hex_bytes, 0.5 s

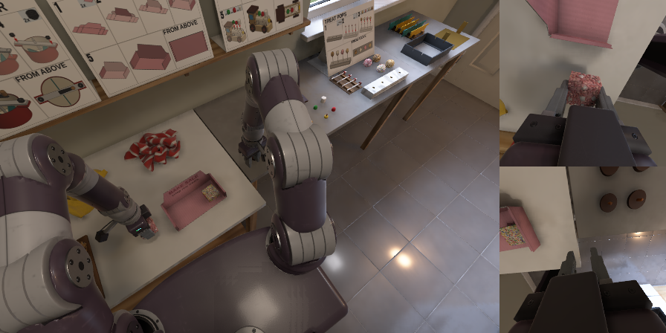R 11 734 493, 0 100 0, 77 0 63, 30. L -356 769 238, 0 100 -1, 62 0 -79, 52. Base. Camera 863, 0 84 54, 100 0 0

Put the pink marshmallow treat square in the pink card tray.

7FF804801800800800AD4D9B7B38427FB7FF7C87D7800800800
